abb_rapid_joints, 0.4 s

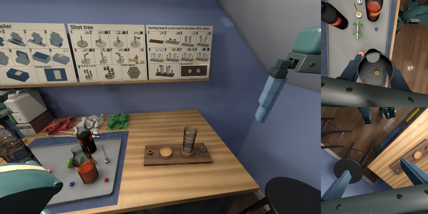R joints 120 29 -71 100 -55 115 -97, 337 -101 406, 0 0 -100, 0 100 0, 110. L joints 78 131 -67 103 115 -101 94, 147 575 241, 11 -22 -97, -89 -45 0, 56. Torso joints 436. Base. Head 26 29. Camera 111 40 511, 79 38 -48, 43 -90 0
T_ROB_R: MoveAbsJ [119.9,29.2,-71.3,99.9,-55.3,115.1,-96.8], vmax, fine, tool0;
T_ROB_R: g_MoveTo 110.0;
T_ROB_L: MoveAbsJ [78.2,130.6,-67.0,102.5,115.1,-101.0,94.1], vmax, fine, tool0;
T_ROB_L: g_MoveTo 56.4;
Set_torso [436.3];
Set_base [0.0,0.0,0.0];
Set_head [25.8,28.6];

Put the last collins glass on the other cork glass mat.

T_ROB_R: MoveAbsJ [119.8,29.4,-71.3,100.0,-55.3,115.1,-96.8], vmax, fine, tool0;
T_ROB_L: MoveAbsJ [71.5,117.1,-58.6,106.2,116.1,-98.6,102.3], vmax, fine, tool0;
T_ROB_L: g_MoveTo 45.7;
